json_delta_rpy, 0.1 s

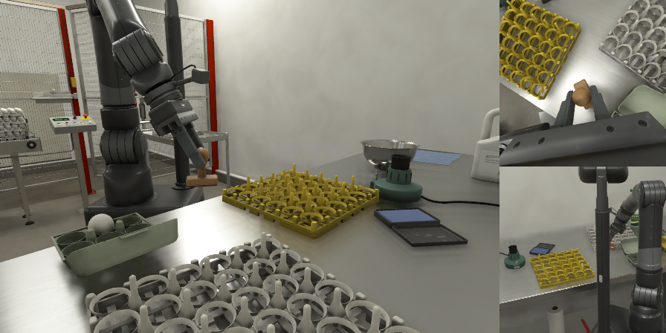R 401 322 153, 2 48 -88, 100 -5 -1, 30. Camera 951 438 276, -97 -3 -24, -3 100 -1

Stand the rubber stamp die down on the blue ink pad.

{"arm": {"position": {"x": 0.1, "y": 0.4, "z": 0.6}, "grip": 0.23}}
